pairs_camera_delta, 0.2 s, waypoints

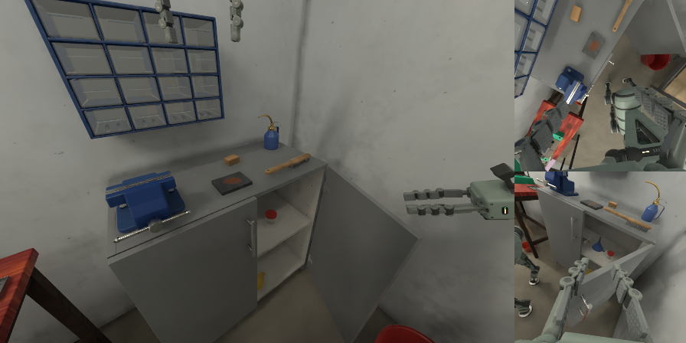R 420 83 482, -78 16 60, 48 -46 75, 46. L -103 -247 345, 0 87 50, 99 8 -15, 116. Camera 719, 0 -87 -50

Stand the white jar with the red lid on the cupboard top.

R: position x=-54 y=-17 z=+9 rotation rx=+1.5 ry=+4.0 rz=+11.0 | L: position x=+0 y=+0 z=+0 rotation rx=+0.1 ry=+0.0 rz=+0.0
